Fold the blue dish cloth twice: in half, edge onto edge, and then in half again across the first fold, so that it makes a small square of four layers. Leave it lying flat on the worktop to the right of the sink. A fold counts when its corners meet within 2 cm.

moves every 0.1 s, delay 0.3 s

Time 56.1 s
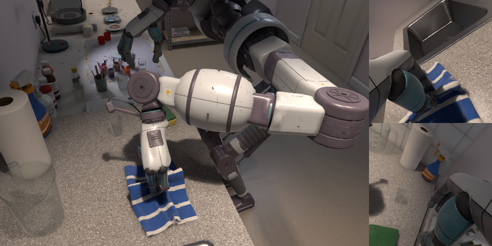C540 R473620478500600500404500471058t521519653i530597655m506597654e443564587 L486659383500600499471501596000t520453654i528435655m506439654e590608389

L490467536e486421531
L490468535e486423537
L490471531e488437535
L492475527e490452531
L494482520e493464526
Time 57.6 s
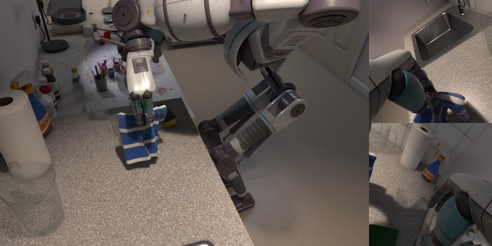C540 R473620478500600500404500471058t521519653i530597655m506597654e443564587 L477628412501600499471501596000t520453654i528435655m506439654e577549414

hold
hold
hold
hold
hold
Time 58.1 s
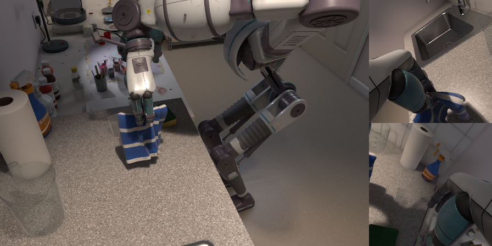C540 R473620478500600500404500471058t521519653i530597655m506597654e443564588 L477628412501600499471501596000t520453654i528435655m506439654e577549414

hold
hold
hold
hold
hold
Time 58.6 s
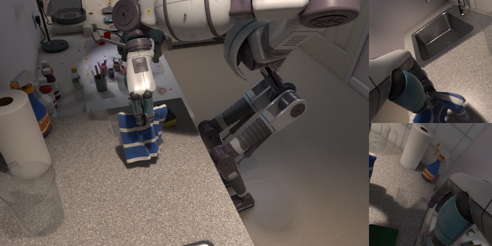C540 R473620478500600500404500471058t521519653i530597655m506597654e443564588 L477628412501600499471501596000t520453654i528435655m506439654e577549414

hold
hold
hold
hold
L503490490
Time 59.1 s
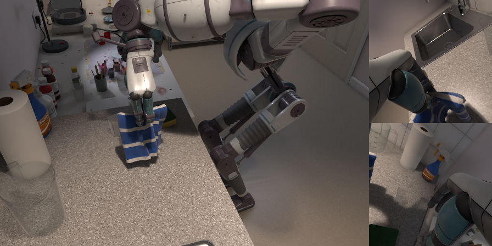C540 R473620478500600500404500471058t521519653i530597655m506597654e443564587 L477628412501600499471501596000t520453654i528435655m506439654e577549414

L505481485
L500478505
L493483526
L497494508
R498500502 L505503478
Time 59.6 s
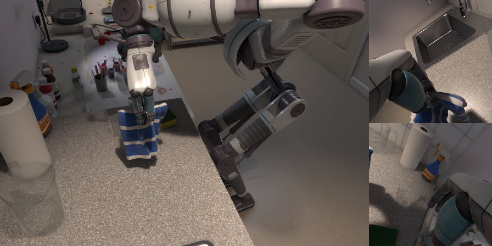C540 R473620478500600500404500471058t521519653i530597655m506597654e443564588 L478624408500600500471501596000t520453654i528435655m506439654e580550414

L503503489
R502501496 L495497519
L497498510
R498499505 L505502482499500500500
L503502491
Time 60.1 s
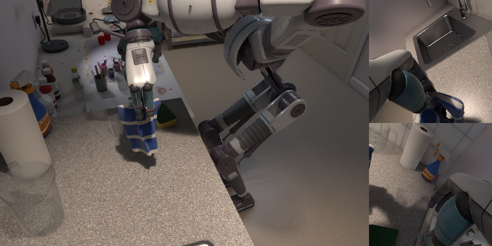C540 R473620477500600500404500471058t521519653i530597655m506597654e443564588 L477621410500600500471500596000t520453654i528435655m506439654e580548415

R502501495 L495498518
L497499510
R498499504 L504504483
L505511483
R502500497 L500514502e495504496
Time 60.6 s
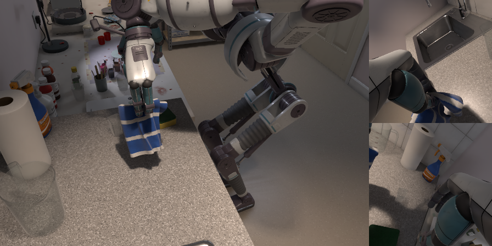C540 R473620477500600500404500471058t521519653i530597655m506597654e443564588 L476621413500600499471501596000t520453654i528435655m506439654e578546417

R501501498 L497511512
L497506509
R499500502
hold
hold
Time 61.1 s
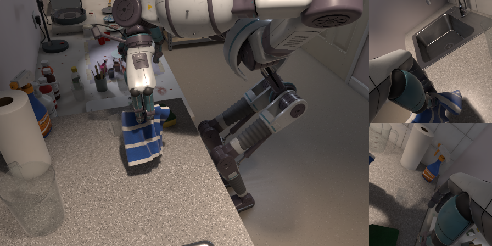C540 R473620477500600500404500471058t521519653i530597655m506597654e443564587 L477625411500600499471501596000t520453654i528435655m506439654e579549414

hold
hold
hold
hold
hold
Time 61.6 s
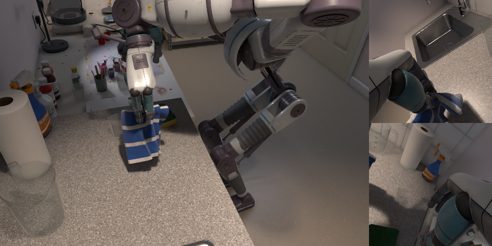C540 R473620477500600500404500471058t521519653i530597655m506597654e443564587 L477626412500600499471501596000t520453654i528435655m506439654e578549414

hold
hold
L500500500
hold
hold
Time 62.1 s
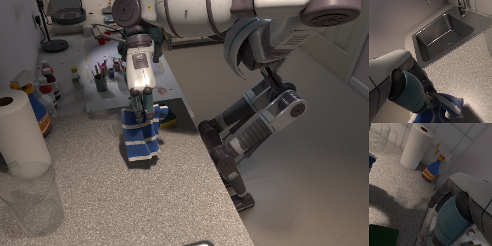C540 R473620478500600500404500471058t521519653i530597655m506597654e443564587 L477626412500600499471501596000t520453654i528435655m506439654e578549414

hold
hold
hold
hold
hold
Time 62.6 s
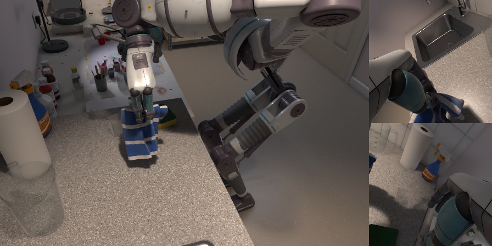C540 R473620478500600500404500471058t521519653i530597655m506597654e443564587 L477626412500600499471501596000t520453654i528435655m506439654e578549414

hold
hold
hold
hold
hold
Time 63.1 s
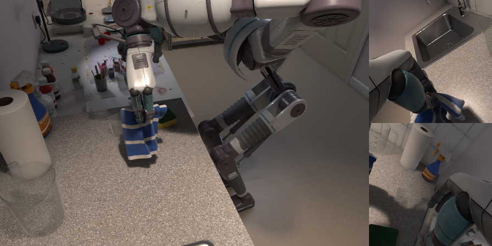C540 R473620478500600500404500471058t521519653i530597655m506597654e443564587 L477626412500600499471501596000t520453654i528435655m506439654e578549414

hold
hold
hold
hold
hold
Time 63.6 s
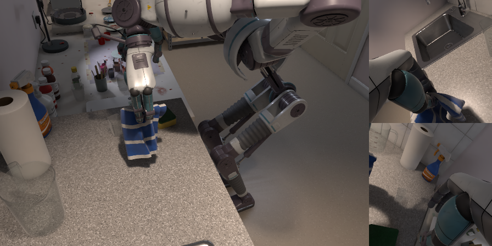C540 R473620478500600500404500471058t521519653i530597655m506597654e443564587 L477626412500600499471501596000t520453654i528435655m506439654e578549414

hold
hold
hold
hold
hold
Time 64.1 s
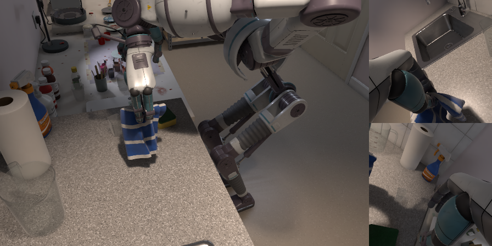C540 R473620478500600500404500471058t521519653i530597655m506597654e443564587 L477626412500600499471501596000t520453654i528435655m506439654e578549414

L494501508
L487503517
L480509524
R499500501 L479514523
L490519502
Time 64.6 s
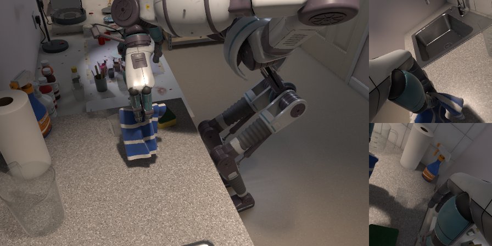C540 R473620477500600500404500471058t521519653i530597655m506597654e443564587 L475626414500600499471501596000t520453654i528435655m506439654e577548415

L503522476
L512521460
R502500498 L514519457
L513518460
R499500501 L511521462
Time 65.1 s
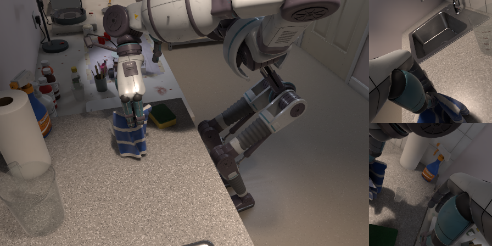C540 R473620478500600500404500471058t521519653i530597655m506597654e443564587 L471635414501600499471501596000t520453654i528435655m506439654e568547416

L510525464
L510530465
L510532466
L510532468
L508528473
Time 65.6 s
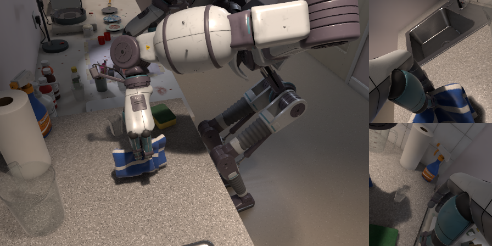C540 R473620478500600499404500471058t521519653i530597655m506597654e443564588 L477646394500600500471500596000t520453654i528435655m506439654e577559407

L507524477
L505518482
L504513487
L502506493
hold
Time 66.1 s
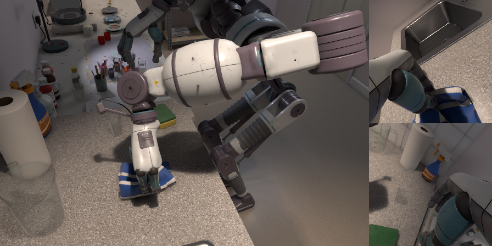C540 R473620478500600500404500471058t521519653i530597655m506597654e443564587 L481661380501600500471500596000t520453654i528435655m506439654e582570401

L500500500
hold
Li501522490
L500500499t503480492i501509496m500499499
Lt501511500i502482501m499478502
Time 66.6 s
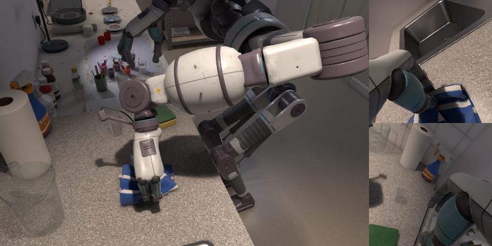C540 R473620478500600500404500471058t521519653i530597655m506597654e443564587 L482664377500600499471501596000t520453654i528435655m506439654e583572399

Lt501533500i503469501m500465501
Lt501534500i501463500m500459500
Lt500528500i501475499m500475499
Lt500511499m500490499
Li500498499
hold
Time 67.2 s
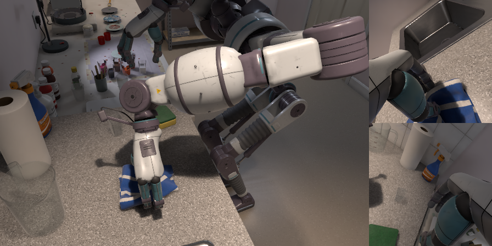C540 R473620478500600500404500471058t521519653i530597655m506597654e443564587 L482664377500600499471501596049t521477654i530407656m506407656e583572399

hold
Lt500499500
L501500499t500499500
L501500498
L501499496
L501499495
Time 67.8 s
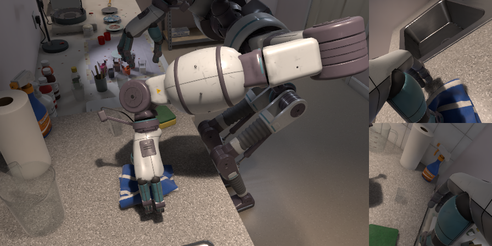C540 R473620478500600500404500471058t521519653i530597655m506597654e443564587 L482664377500600499471501596071t521488653i530397654m506397655e583572399

L502498493
L503497491
L503495489
L504494488
L504490488
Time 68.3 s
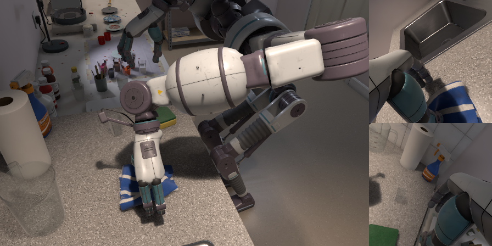C540 R473620478500600500404500471058t521519653i530597655m506597654e443564587 L483663375500600499471501596070t521487653i530397654m506397655e584573399

L504486489
L502478492
L502471495
L505463499
L511460503
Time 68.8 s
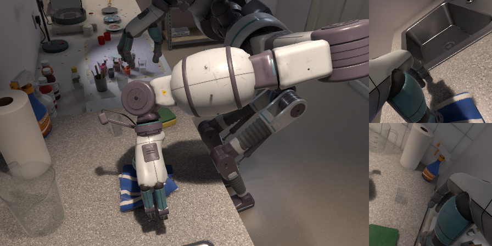C540 R473620478500600500404500471058t521519653i530597655m506597654e443564587 L484659369500600499471501596070t521487653i530397654m506397655e588573399

L523464510e526489511
L534471516e536491513
L542479520e543495514
R501499500 L544484521e544496516
L540488519
